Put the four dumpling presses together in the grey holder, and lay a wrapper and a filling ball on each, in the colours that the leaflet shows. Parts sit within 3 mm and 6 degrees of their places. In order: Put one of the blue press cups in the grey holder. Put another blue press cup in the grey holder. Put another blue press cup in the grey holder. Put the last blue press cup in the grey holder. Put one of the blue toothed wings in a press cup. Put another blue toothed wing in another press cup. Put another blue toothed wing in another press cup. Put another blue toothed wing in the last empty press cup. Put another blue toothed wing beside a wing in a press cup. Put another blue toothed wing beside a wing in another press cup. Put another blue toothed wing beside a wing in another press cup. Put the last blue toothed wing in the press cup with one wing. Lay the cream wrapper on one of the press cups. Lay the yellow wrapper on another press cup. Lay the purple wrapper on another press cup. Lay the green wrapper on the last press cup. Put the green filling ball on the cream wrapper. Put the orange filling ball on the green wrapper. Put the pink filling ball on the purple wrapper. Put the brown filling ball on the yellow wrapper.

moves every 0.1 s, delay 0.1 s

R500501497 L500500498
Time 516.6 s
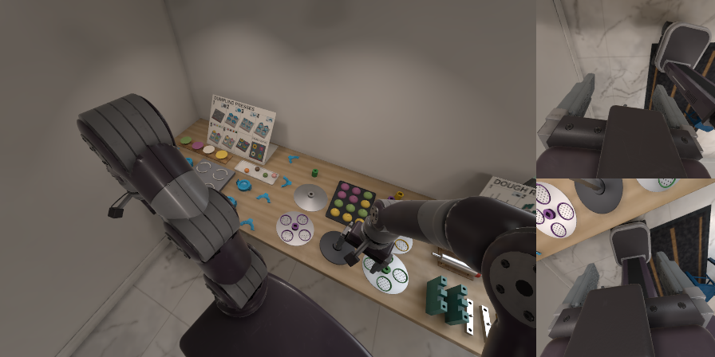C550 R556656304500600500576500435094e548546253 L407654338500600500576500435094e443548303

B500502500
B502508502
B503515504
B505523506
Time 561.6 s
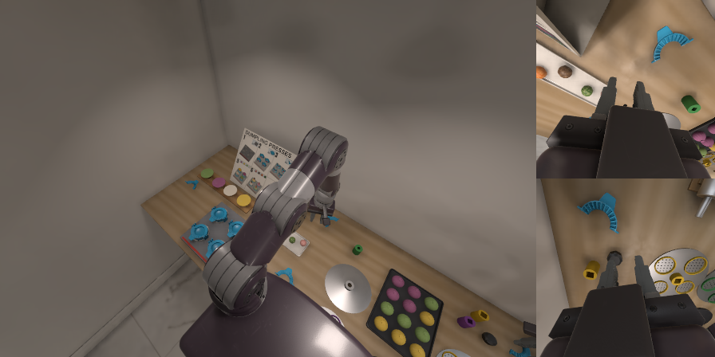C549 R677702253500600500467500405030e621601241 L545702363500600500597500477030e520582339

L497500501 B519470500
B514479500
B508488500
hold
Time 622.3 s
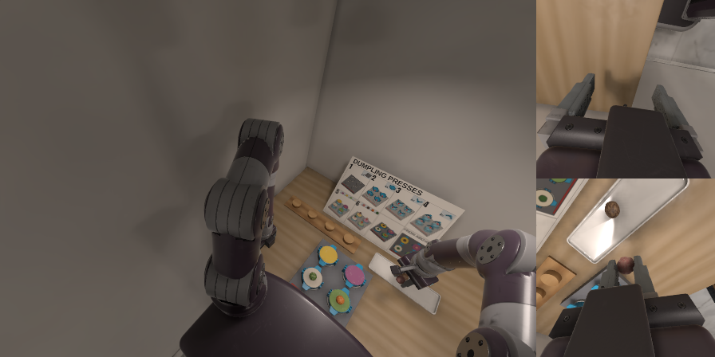C549 R607702304501600500531500405027e587583276 L489702333500600500432500426094e490575338

R436500511
R443500511500501501500
R460500507
R477499504
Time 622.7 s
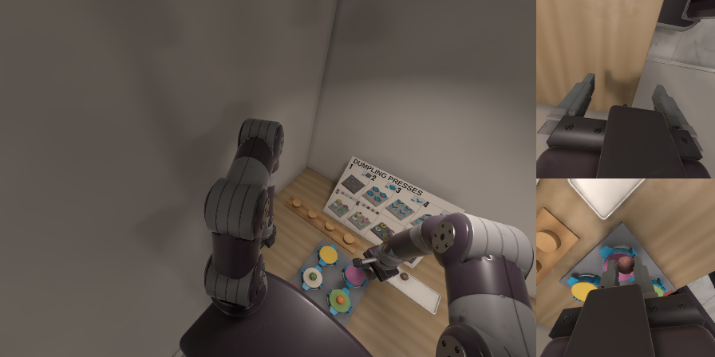C549 R582702309501600500530499405027e571581283 L489702333500600500432500426094e491575338

R490499501
hold
hold
R500499499
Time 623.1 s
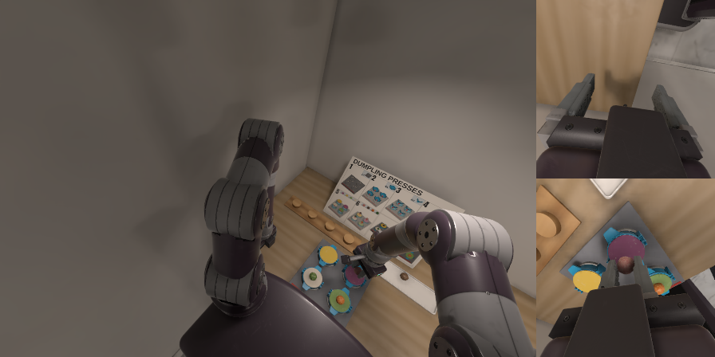C549 R576702310500600500530499405027e567580284 L489702333500600500432500426094e490575338

hold
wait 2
R500499498
hold
hold
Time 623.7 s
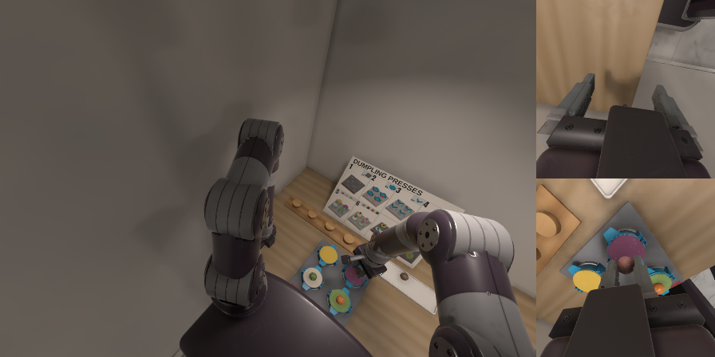C549 R576702310500600500530500405027e567580283 L489702333500600500432500426094e490575338

hold
R501510499
R501519499
R501519498
R501512499
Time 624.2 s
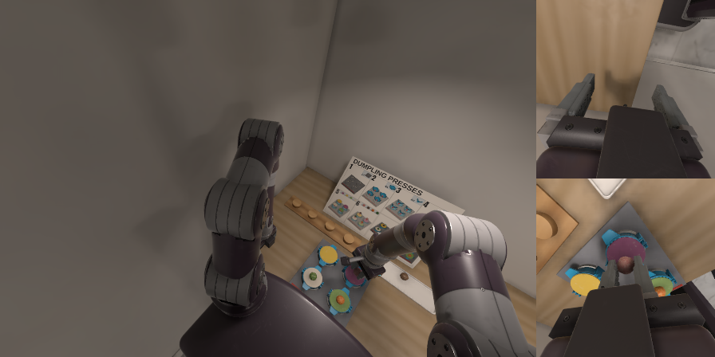C549 R576706310500600499530499405027e568584285 L489702333500600500432500426094e490575339

R500507499
R500503498501500500505
hold
hold
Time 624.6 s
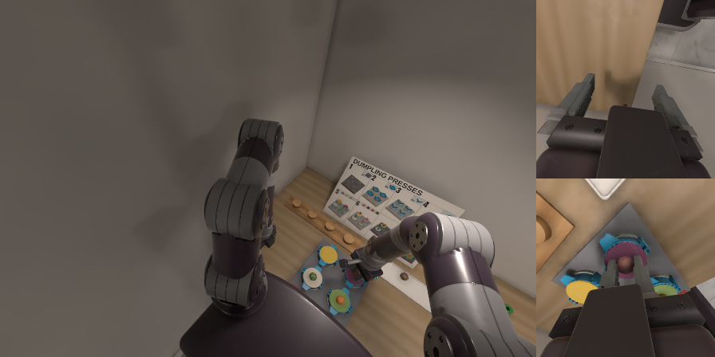C549 R576710310500600500530500405027e569587286 L489702333500600500432500426094e490575338

hold
hold
hold
R500498499500500500504
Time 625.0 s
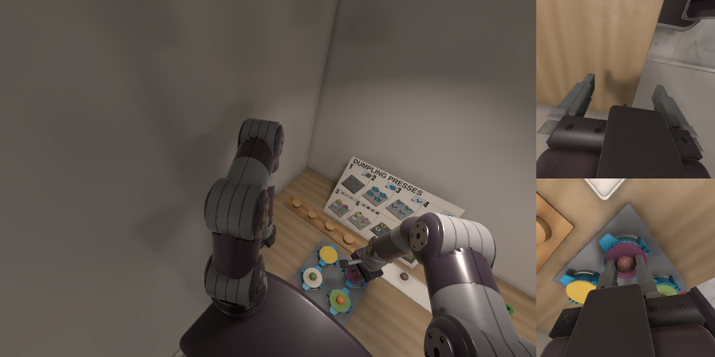C549 R576710310500600500530500405032e569587286 L489702333500600500432500426094e490575338

R500492499
R501485499
R505482498500499500500
R512483498500496500500
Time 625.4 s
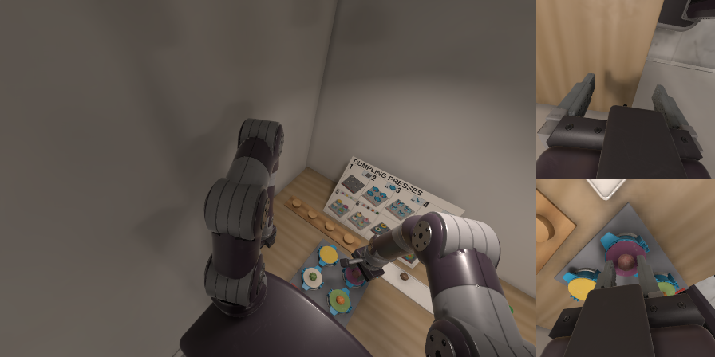C549 R576707310500600500530500405036e568585285 L489702333500600500432500426094e490575338

R527490500500491500500
R542496500500487500500
R554500500500484500500
R560500500500483499500
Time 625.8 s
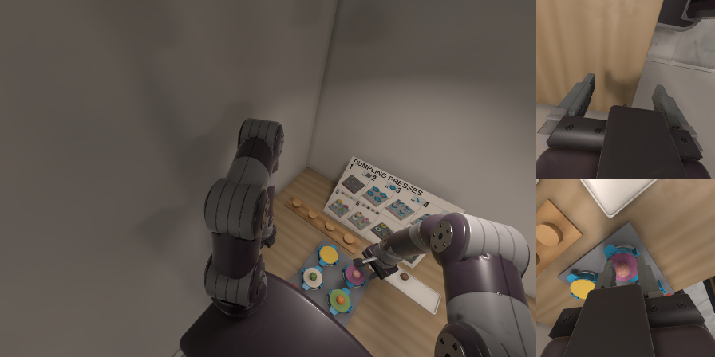C549 R587702310500600500541500409036e575582282 L489702333500600500432500426094e491575339

R563500499500482499500
R564501500500481499500
R558509500500483499500
R549517500500485499500
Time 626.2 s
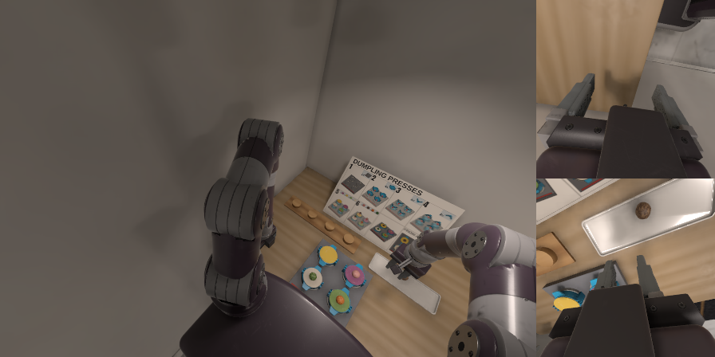C549 R612703311499600500563501422036e589588279 L489702333500600500432500426094e490575339

R534521500500489499500
R519520500500494499500
R507513499
hold
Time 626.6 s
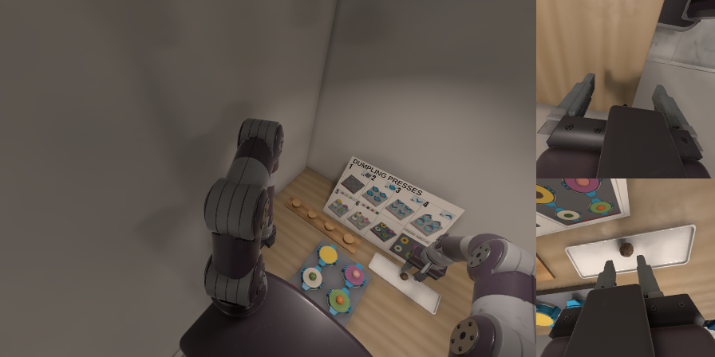C549 R627711311499600499575501434036e598599278 L489702333500600500432500426094e490575338

R500500499501500499500
hold
hold
R500514501
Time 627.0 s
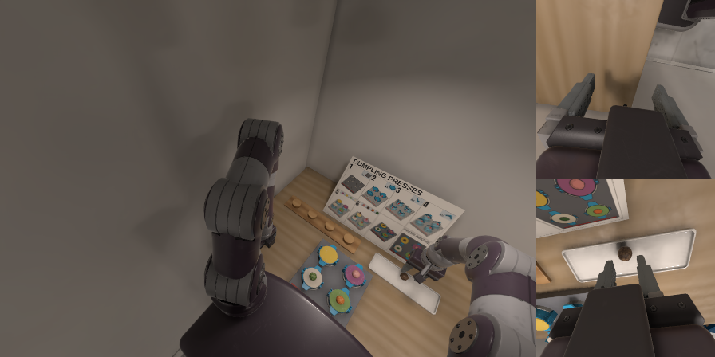C549 R628712311500600500575500434036e599600278 L489702333500600500432500426094e490575338

R499527501
R499527500
R500516500
R500508499
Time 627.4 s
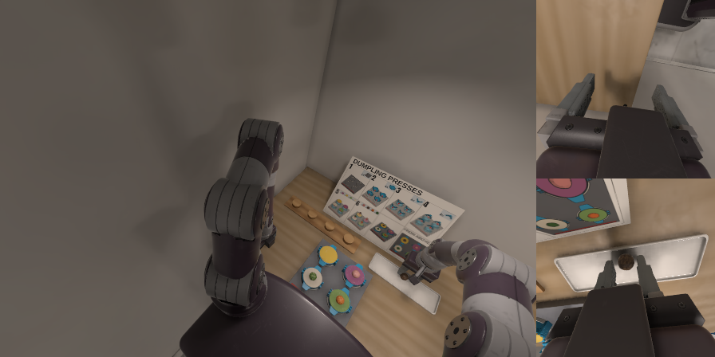C549 R628720311500600500575500434036e599608279 L489702333500600500432500426094e490575338

R499504499500500499489
R499502499
hold
hold
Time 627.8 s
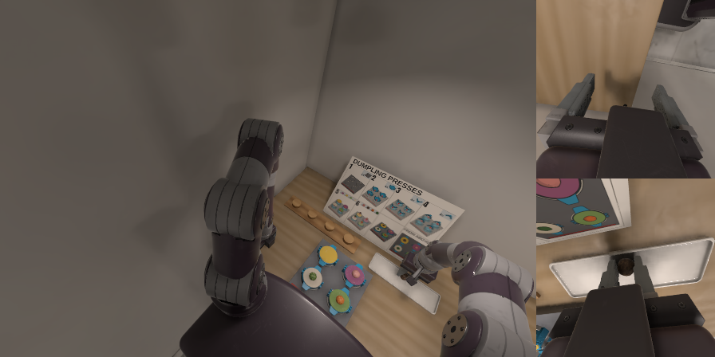C549 R628723312500600500575500434027e599610280 L489702333500600500432500426094e490575339

R500499499
R500491499
R499480499
R492466500501503500500
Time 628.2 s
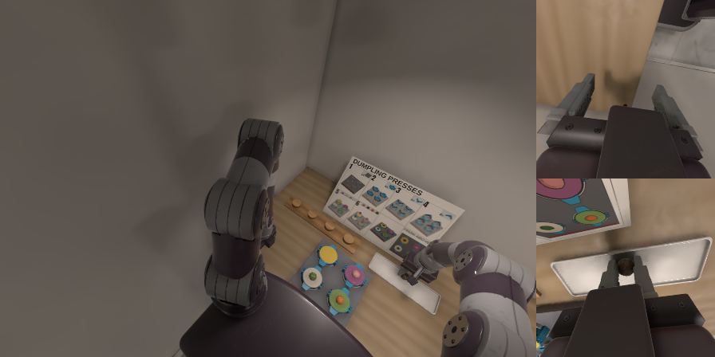C549 R628720311500600500575500434027e599609279 L489702333500600500432500426094e490575338

R481458502500508500500
R464459507500515500500
R447467511500521501500
R437481514500525501500
